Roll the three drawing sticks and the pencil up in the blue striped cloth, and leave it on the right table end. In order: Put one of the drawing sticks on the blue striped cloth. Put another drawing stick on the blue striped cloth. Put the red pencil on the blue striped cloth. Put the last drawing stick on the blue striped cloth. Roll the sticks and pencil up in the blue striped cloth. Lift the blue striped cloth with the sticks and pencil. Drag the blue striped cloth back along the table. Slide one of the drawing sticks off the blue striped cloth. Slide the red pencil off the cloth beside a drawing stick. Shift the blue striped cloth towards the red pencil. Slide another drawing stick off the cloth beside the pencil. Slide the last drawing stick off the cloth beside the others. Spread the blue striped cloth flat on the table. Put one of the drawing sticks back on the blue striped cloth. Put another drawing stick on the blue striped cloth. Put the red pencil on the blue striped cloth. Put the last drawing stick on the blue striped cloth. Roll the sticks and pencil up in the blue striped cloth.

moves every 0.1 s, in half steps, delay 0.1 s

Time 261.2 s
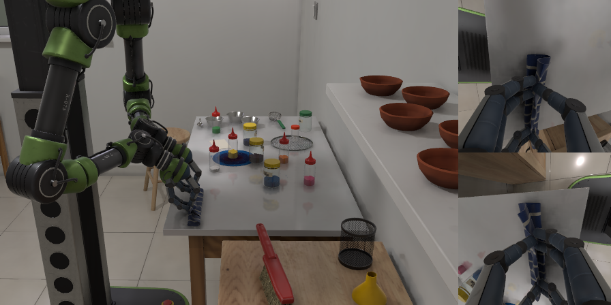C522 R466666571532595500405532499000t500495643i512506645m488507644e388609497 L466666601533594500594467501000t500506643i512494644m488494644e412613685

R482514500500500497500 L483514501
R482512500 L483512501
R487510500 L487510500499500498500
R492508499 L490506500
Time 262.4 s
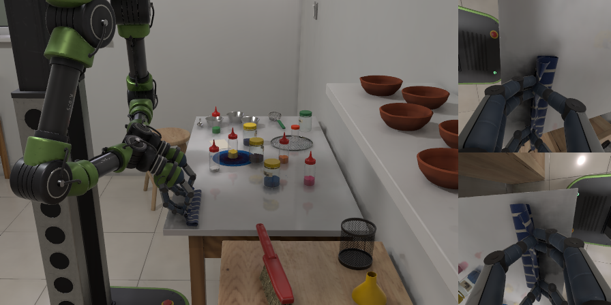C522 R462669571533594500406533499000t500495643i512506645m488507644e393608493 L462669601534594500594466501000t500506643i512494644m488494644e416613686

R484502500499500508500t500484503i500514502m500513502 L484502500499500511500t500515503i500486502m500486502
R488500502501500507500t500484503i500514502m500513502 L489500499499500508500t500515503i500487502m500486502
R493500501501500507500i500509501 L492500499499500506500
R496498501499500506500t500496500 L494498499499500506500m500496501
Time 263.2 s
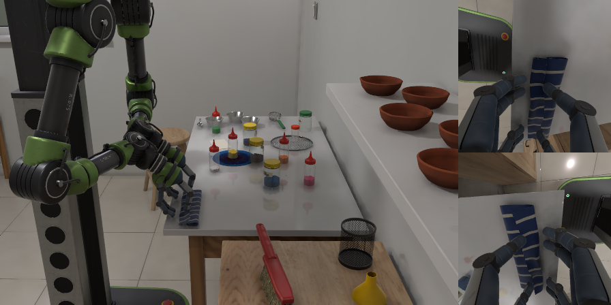C522 R459670571524597500403524499026t500478646i512521647m488521647e392608494 L458669601524597500597476501026t500522646i512479646m488479647e415613686

R487498500500500516500 L490498500499500514500
R487498500500500516500 L489498499500500516500
R487498500500500516500 L489496499500500516500
R487498500500500516500 L490496500500500516500
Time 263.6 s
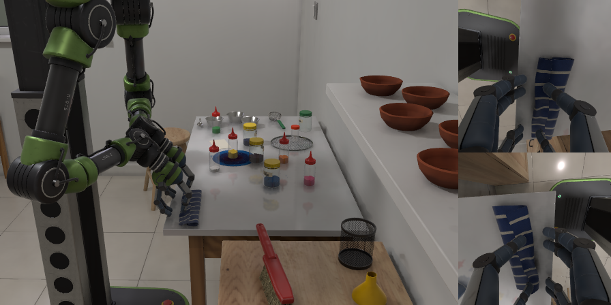C522 R456669571516599500401516499026t500478646i512521647m488521647e390608495 L456669601516599500599484501026t500522646i512479646m488479647e413613685

R487500500500500516500 L490498500500500516500
R489500499500500516500 L490500500500500516500
R489502499498500517500 L489502499501500517500
R490502500498500517500 L490502500501500517500
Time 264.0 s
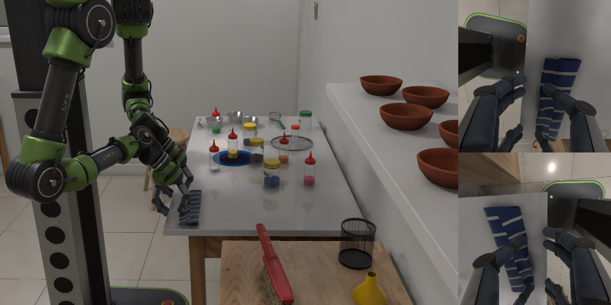C522 R454670571506600500400506499026t500478646i512521647m488521647e388609498 L454669601506600500600494501026t500522646i512479646m488479647e411614684

R491502502500500516500 L490502500500500516500
R493498501501500514500 L491498502500500513500
R493492501500500510500 L493494501500500510500
R494484499 L493486501
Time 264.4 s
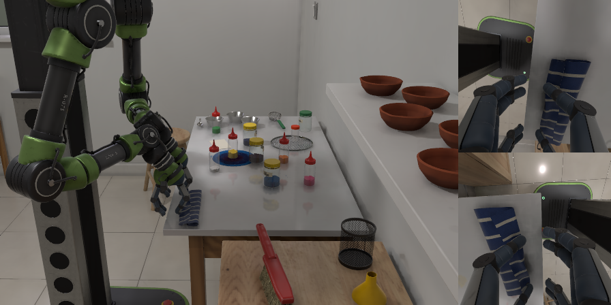C522 R452670571497600500400497499026t500478646i512521647m488521647e386610501 L453669601497600500600503501026t500522646i512479646m488479647e409614682

R496480501500500500500 L494480499500500500500
R497478500500500497500 L497476500
R498480501 L500478500499500496500
R498484501500500497500 L500482500
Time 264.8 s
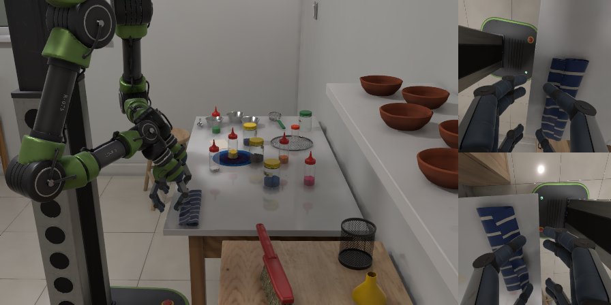C522 R452666571497600500400497499026t500478646i512521647m488521647e386610501 L452666601497600500600503501026t500522646i512479646m488479647e409614682

R498488501 L500488500500500497500
R498492501499500498500 L501492502
hold
hold
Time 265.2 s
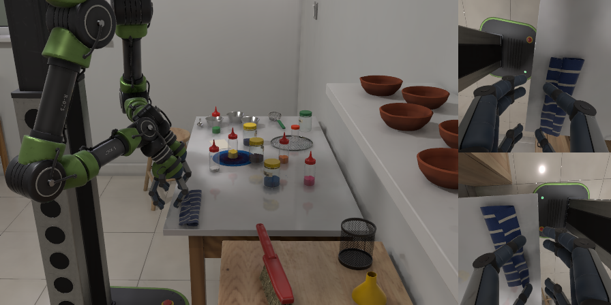C522 R452664571498600500400498499026t500478646i512521647m488521647e387610500 L452664601498600500600502501026t500522646i512479646m488479647e409614683

R500500500 L498500501
hold
Rt500497500i500503500m500504500 Lt500503500i500496500m500497500
R504500499 L501500502
R509500498501500502500t500496500i500504500m500504500 L504500502500500503500t500504500i500496500m500496500
R515498496501500504500t500496500i500505500m500504500 L508500504501498504500t500504500i500496500m500496500
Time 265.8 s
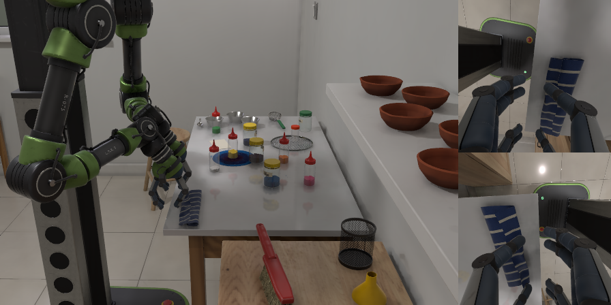C522 R452664571498600499400498499031t500476646i512523647m488523647e387610501 L452664601498600500600502501030t500524646i512477646m488477647e409614683

R518498493501500507500 L511500504499498506500t500504500m500496500
R522498492500500510500t500495500i500505500m500505500 L512498505499500508500t500505500i500495500m500495500
R525498493500500510500 L514498507499500508500t500504500
R525496493500500510500 L515498509499500508500
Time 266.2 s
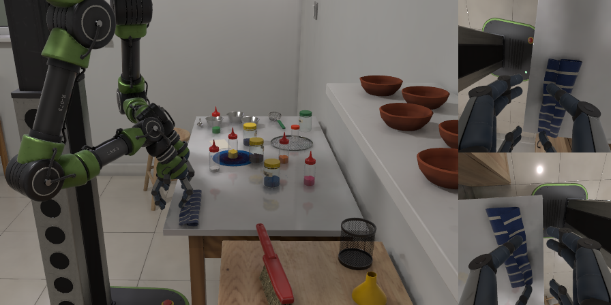C522 R455664570494600500400494499039t500471646i512528647m488527647e384611505 L454664602495600500600505501039t500529646i512473646m488472647e407614681

R525496490499500508500m500502500 L515500509499500508500
R525498490499500508500 L516502507499500508500i500499500
R524502491 L515504506501500507500
R522508492 L517508505
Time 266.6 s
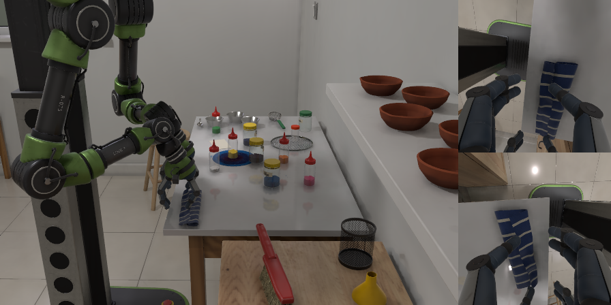C522 R459664569488599500401488499045t500469646i512530647m488530647e383613513 L456664603489599500599511501044t500531646i512470646m488470647e404615678

R521512494 L517510505500500503500
R517516496 L517514505
R512518498500500500500 L514516504
R502520499 L507518502
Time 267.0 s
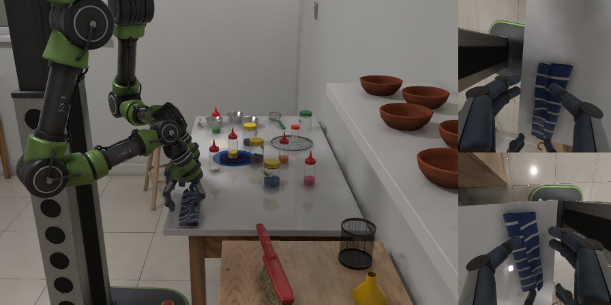C522 R463666567486599500401486499045t500469646i512530647m488531647e384614517 L459665604487599500599513501044t500531646i512470646m488470647e402615676

R494518499 L501518502
R484514500 L494516499
R479510499 L489514499
R476506499 L483510498
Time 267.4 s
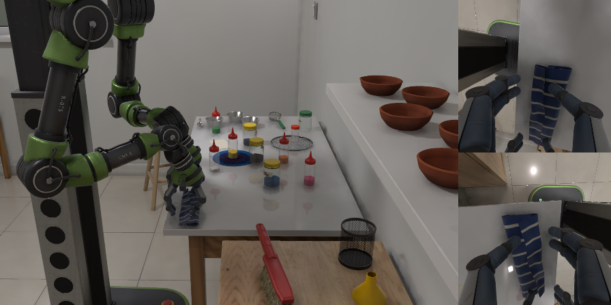C522 R462669567486599500401486499045t500469646i512530647m488531647e383614516 L460669605486599500599514501044t500531646i512470646m488470647e402615675

R473504499 L479506499
R473504502 L477504501
R473504502 L474504500
R474504500 L474504500
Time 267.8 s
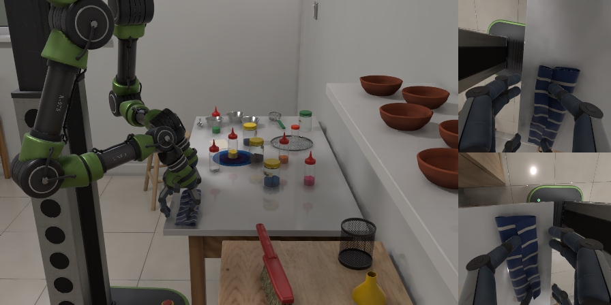C522 R458670567487599500401487499045t500469646i512530647m488531647e382613513 L457670604487599500599513501044t500531646i512470646m488470647e402615678

R476504499 L476504502
R482504500 L481504502
R487502500 L486504501
R493500501
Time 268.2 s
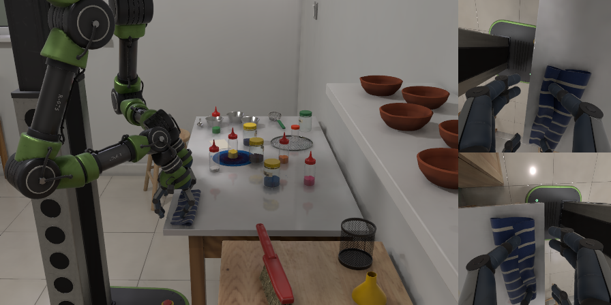C522 R454671567487599500401487499045t500469646i512530647m488531647e381611509 L453671605487599500599513501044t500531646i512470646m488470647e403614681

hold
hold
hold
hold
R496502501 L497500500
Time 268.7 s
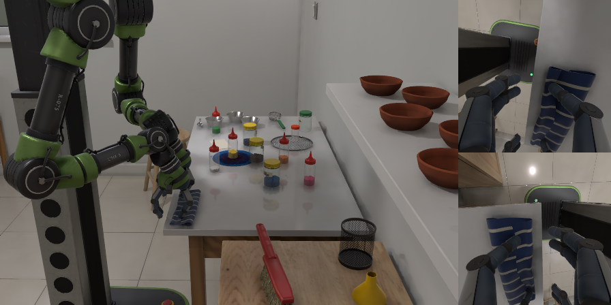C522 R453671567486599500401486499045t500469646i512530647m488531647e381611508 L452671605487599500599513501044t500531646i512470646m488470647e404614682

R493502501 L493500498
R487502500 L490500498
R483502501 L487500497
R480502501 L486500499
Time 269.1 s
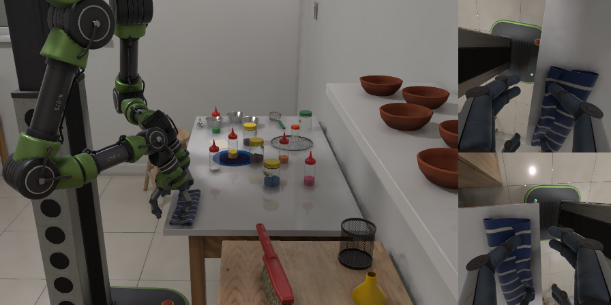C522 R452671567487599500401487499045t500469646i512530647m488531647e381610507 L451671604487599500599513501044t500531646i512470646m488470647e404613682

R478502502 L484502500500502500500
R479500499 L483502501
R480500501 L483500501
R482500500 L484498500
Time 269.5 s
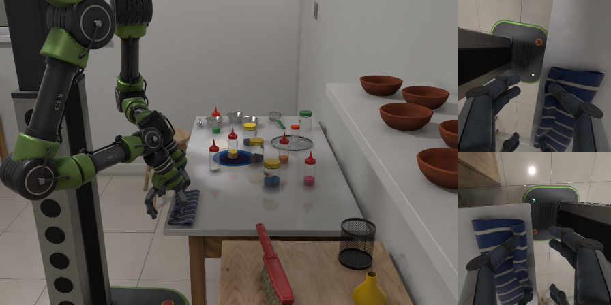C522 R448671567487599500401487499045t500469646i512530647m488531647e382609503 L448672604487599500599513500044t500531646i512470646m488470647e406613684

R480500501 L484498500
R479500499 L484500500
R480500498 L483500501
R483500498 L486498501
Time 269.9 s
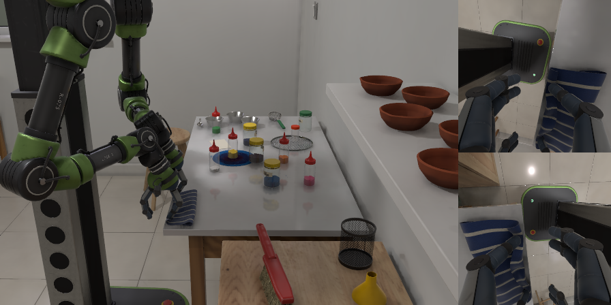C522 R445671567487599500401487499045t500469646i512530647m488531647e383608499 L445671604487599500599513500044t500531646i512470646m488470647e407613685

R487498500 L489498499
hold
hold
hold
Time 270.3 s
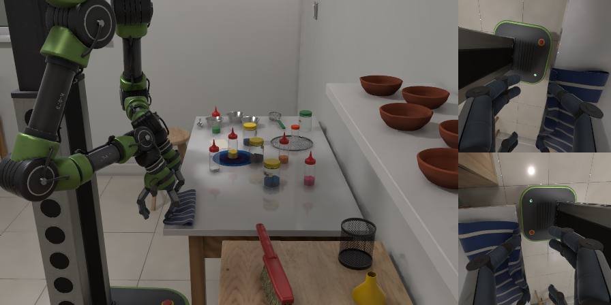C522 R443671567487599500401487499045t500469646i512530647m488531647e384607497 L444671604487599500599513500044t500531646i512470646m488470647e409612686

hold
hold
hold
R496500501498500501500 L496500501
R492502499 L493500501
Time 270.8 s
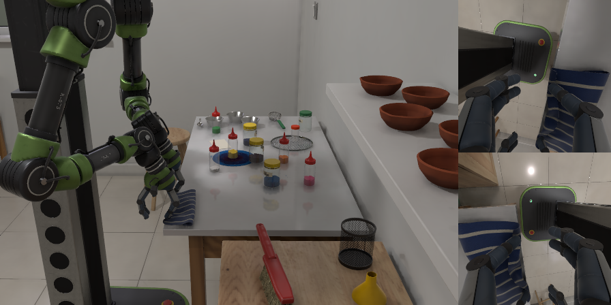C522 R443671567486599500401486499045t500469646i512530647m488531647e384607497 L444671604487599500599513500044t500531646i512470646m488470647e409612686

R487502500 L486500501
R484502500 L480500501500498500500
R482502500 L477500501
R480500498 L478498502
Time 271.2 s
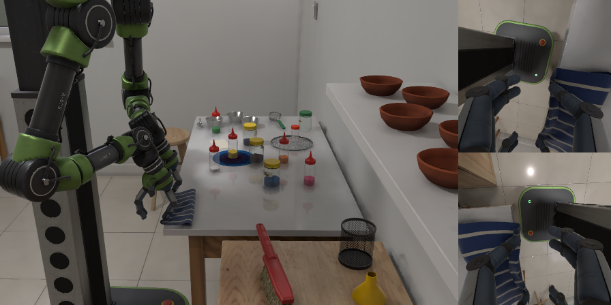C522 R441672567486599499401486499045t500469646i512530647m488531647e385607495 L441671604487599500599513501044t500531646i512470646m488470647e410612687

R483494501 L480496501
R487488503 L484492500
R493484504501500502500 L490486500
R498480501 L496480498
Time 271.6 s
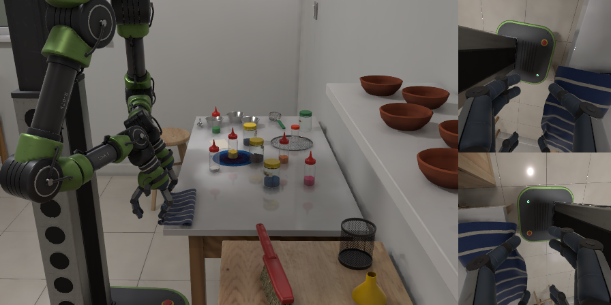C522 R438670567486599499401486499045t500469646i512530647m488531647e388606492 L438670604487599500599513501044t500531646i512470646m488470647e413612689

R504480502 L502478499
R510480502 L506478498
R514484501 L512482498
R517486502 L516484497
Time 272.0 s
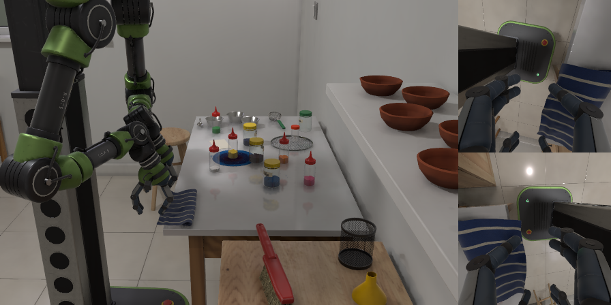C522 R439667568485599500401485499045t500469646i512530647m488531647e387606493 L438667604487599500599513501044t500531646i512470646m488470647e413612689

R518486503 L520484496
R521488504 L520486496
R521488504 L520486496
R518490503 L519488498
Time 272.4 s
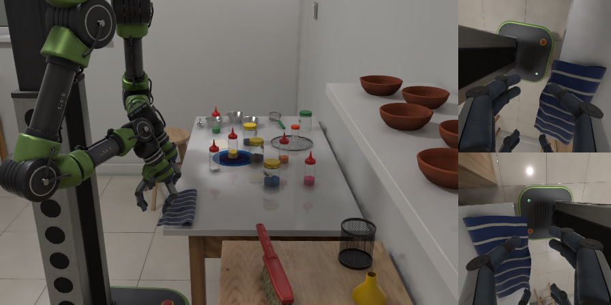C522 R442665568485599500401485499045t500469646i512530647m488531647e385607496 L442664603486599500599514501044t500531646i512470646m488470647e411612687

R514492504 L514492499
R510494502 L509494498
L504498499
hold
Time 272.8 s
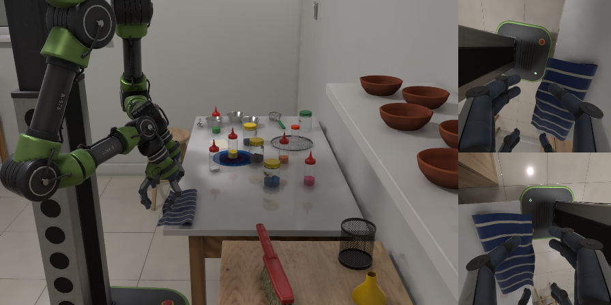C522 R445664569485599500401485499045t500469646i512530647m488531647e384609500 L444663603486599500599514501044t500531646i512470646m488470647e409613685

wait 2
R504500502499500498500t500498500i500502500m500502500 L506500501t500502500i500498500m500498500
R513500503499500496500 L516500500500500497500
R525500503499500493500i500502500 L529500497501500494500
R537498504501500492500 L539502497501500492500
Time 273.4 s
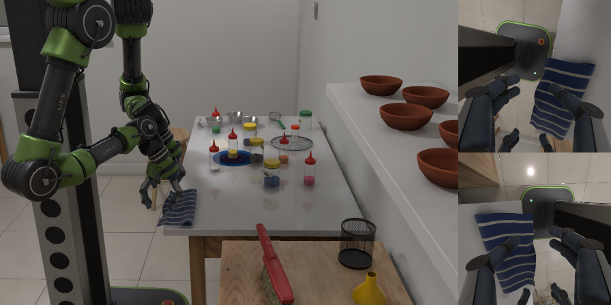C522 R445663569486599499401486499047t500468646i512531647m488532647e384609500 L445663603487599500599513501047t500533646i512469646m488469647e408613684

R545498505501500489500 L549502496500500490500
R551500505500500487500 L553504498500502490500
R551504505500500487500 L554506497498502488500
R550510508501500489500 L553510495500500487500
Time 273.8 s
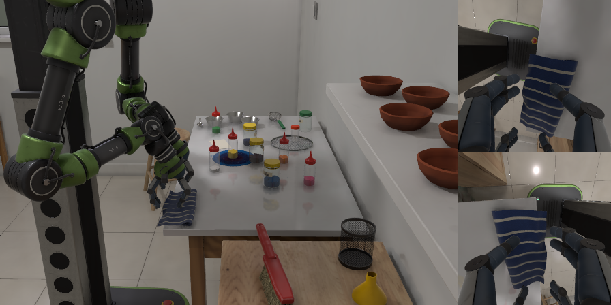C522 R453663569492600500400492499048t500467646i512532647m488532647e384610504 L453663602492600500600508501048t500533646i512468646m488468647e406614681

R548514508500500490500 L549514494500500490500
R542516507501500492500 L545516495501500492500
R533514506499500493500 L535516495501500494500
R523512502 L525512495501500494500
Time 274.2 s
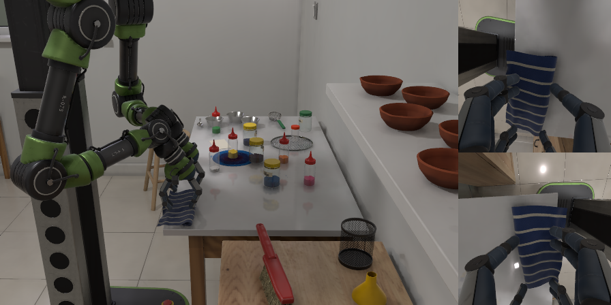C522 R462666571498600500400498499048t500467646i512532647m488532647e384613510 L462665601497600500600503501048t500533646i512468646m488468647e405616676

L513506497
R506502501
hold
hold
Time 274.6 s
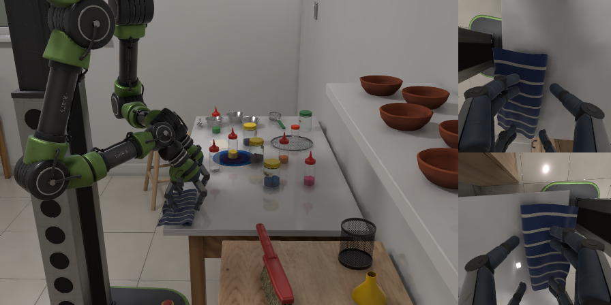C522 R465667571500600500400500499048t500467646i512532647m488532647e385614512 L466667601500600500600500501048t500533646i512468646m488468647e405616675

L498500501
hold
R498502501 L498502501
R500508500 L500506503
R500514500 L501512502
R502518499502500499500 L501518502
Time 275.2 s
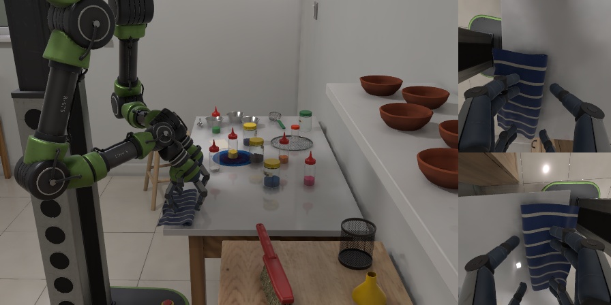C522 R465668571500600500400500499048t500467646i512532647m488532647e385614512 L466667601500600500600500501048t500533646i512468646m488468647e404616675

R503520497 L501520502499500498500
R503520497 L501520502
R503518500 L500516500
R501512502 L499512498
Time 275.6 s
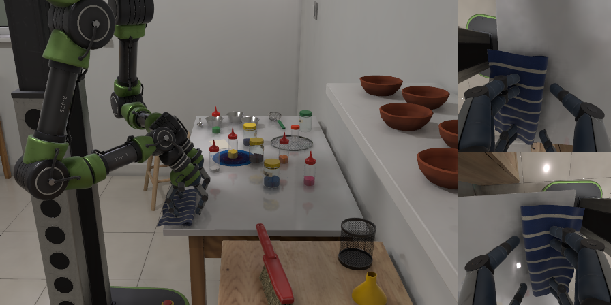C522 R465671571500600500400500499048t500467646i512532647m488532647e385613512 L466671601500600500600500500048t500533646i512468646m488468647e404616675

L499508498
R500502500
hold
hold
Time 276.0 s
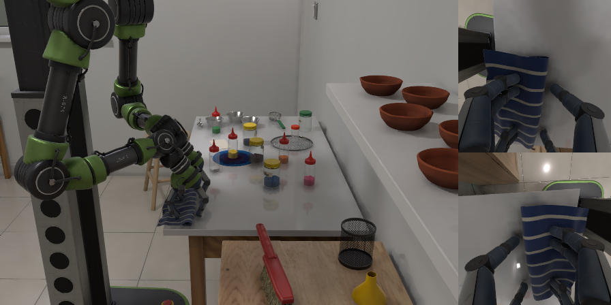C522 R466673571500600500400500499048t500467646i512532647m488532647e385614512 L466673601501600500600499500048t500533646i512468646m488468647e404616675

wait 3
Rt500502500i500499500m500499500 Lt500499500i500501500m500501500
Rt500505499i500496499m500496499 Lt500495499i500503500m500504499
Rt500501500i500499500m500499500 Lt500499500i500501500m500501500
Rt500504499i500496499m500496499 Lt500496499i500503499m500504499
Rt500502500i500497500m500496500 Lt500497500i500504500m500503500
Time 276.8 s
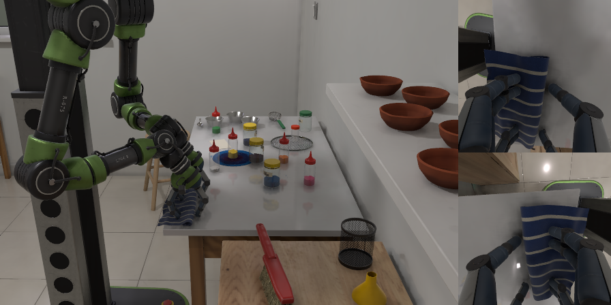C522 R466673571500600500400500499043t500470645i512530646m488530646e385614512 L466673601501600500600499500043t500530645i512469646m488470646e404616675

Rt500503500i500498500m500498500 Li500502500m500502500
Rt500500501 Lt500500501
Rt500502500i500499500m500499500 Lt500499500i500501500m500501500
Rt500501500 Lt500495499i500503499m500504499
Rt500502500 Lt500497500i500504500m500504500
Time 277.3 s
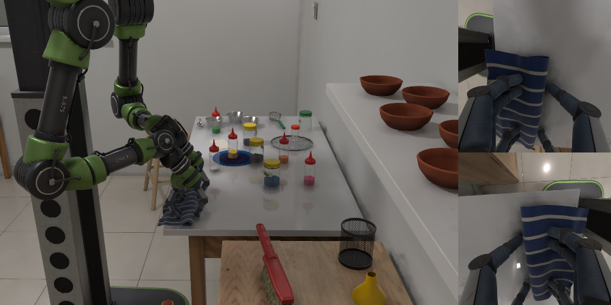C522 R466673571500600500400500499038t500472645i512528646m488527646e385614512 L466673601501600500600499500038t500528645i512472646m488473646e404616675

Rt500505499i500497500m500497500 Lt500497500i500502500m500502500
Rt500500501i500500501m500501500 Lt500500501i500500501
Rt500503499i500498500m500498500 Lt500499500i500500501m500501500
Rt500506498i500495499m500495499 Lt500495499i500503500m500504500
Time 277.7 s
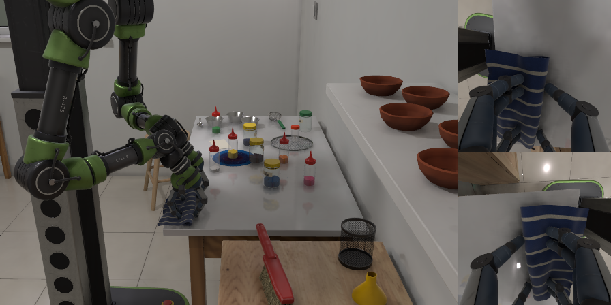C522 R466673571500600500400500499035t500475645i512526647m488526646e385614512 L466673601501600500600499500033t500525645i512474646m488476646e404616675

Lt500493498i500505499m500505499
Rt500505499 Li500505498m500505499
Rt500503500i500497500m500497500 Lt500495499i500505499m500504499
Ri500497500m500497500
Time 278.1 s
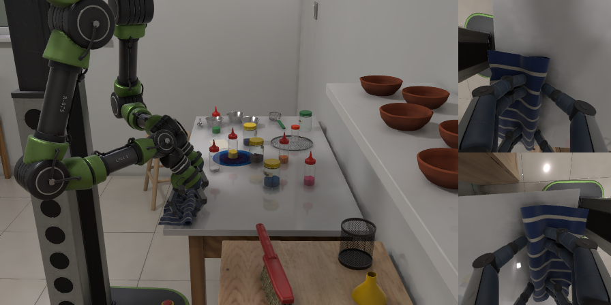C522 R466673571500600500400500499024t500481643i512522646m488522645e385614512 L466673601501600500600499500022t500519644i512479645m488480646e404616675

Rt500502500 Lt500499500i500502500
Rt500503500i500497500m500497500 Lt500499500i500502500m500502500
Rm500497500 Lt500498500m500502500
Rt500503499i500497499
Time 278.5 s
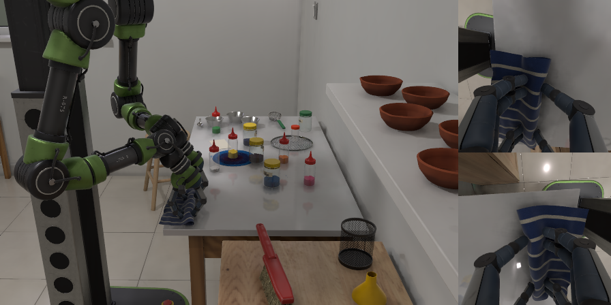C522 R466673571500600500400500499022t500482644i512520646m488520646e385614512 L466672601501600500600499500020t500518644i512481645m488481645e404616675

Rt500503499 Lm500502500
Rm500497499 Li500502500
Lm500502500
Rt500502500i500498500 Lt500497500m500503500
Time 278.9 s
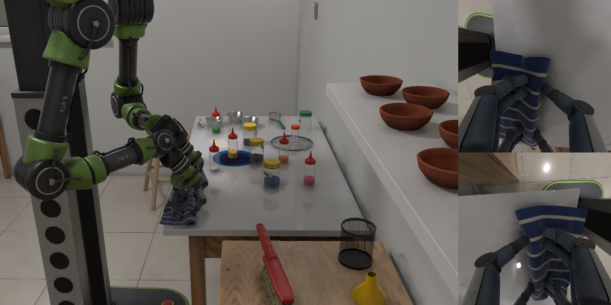C522 R466673571500600500400500499020t500483644i512519646m488520646e385614512 L466672601501600500600499500019t500517644i512481646m488482646e404616675

hold
Li500502499
Lt500497499i500503499m500503499
Rt500503499
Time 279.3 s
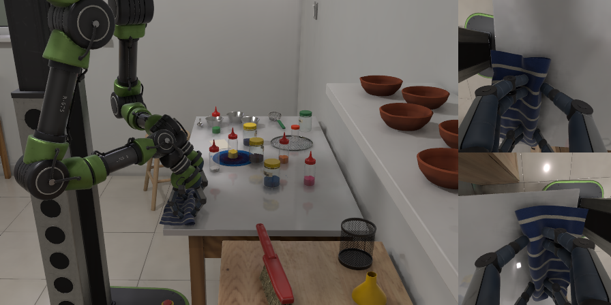C522 R466673571500600500400500499021t500482644i512519646m488520646e385614512 L466672601501600500600499500018t500517645i512482646m488482646e404616675

Li500503500
Lt500497499m500503499
hold
Rm500497500
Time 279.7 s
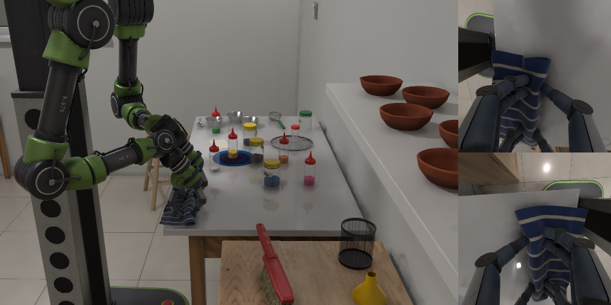C522 R466673571500600500400500499020t500482644i512519646m488520646e385614512 L466672601501600500600499500017t500516644i512483646m488483646e404616675

Lt500496499m500504499
Li500503499
Ri500497499 L500500500t500495499i500504499m500505499
R500498500t500503499i500497499m500497499 L500498500
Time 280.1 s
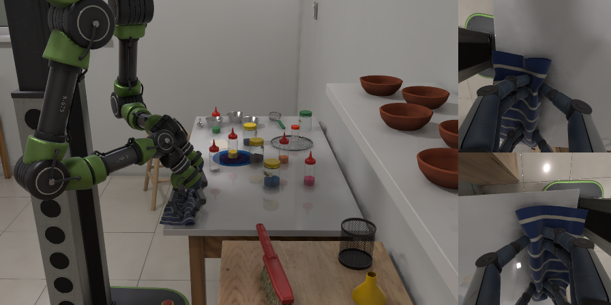C522 R466673571500600500400500499017t500484644i512518646m488518646e385614512 L466672601500600500600500500012t500514644i512484645m488485645e404616675

Rt500503499i500497499m500497499 Lt500497499i500503499m500503499
Rt500504499i500497500m500496499 Lt500497499m500503499
R500498500 L500498500
Ri500498500 Li500502500m500503500
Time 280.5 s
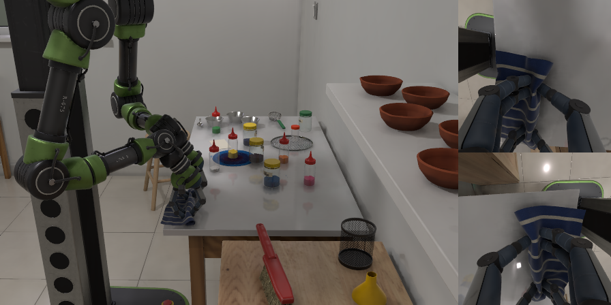C522 R466672571500600500400500499011t500487643i512515645m488515645e385614512 L466672601501600500600499500008t500512643i512486645m488487645e404616675

R499498498t500502500i500498500m500498500 L500498500
R499496498t500502500i500498500m500498500
Ri500498500 L500498500t500497499
Rt500502500i500497500m500498500 Li500502500m500504499
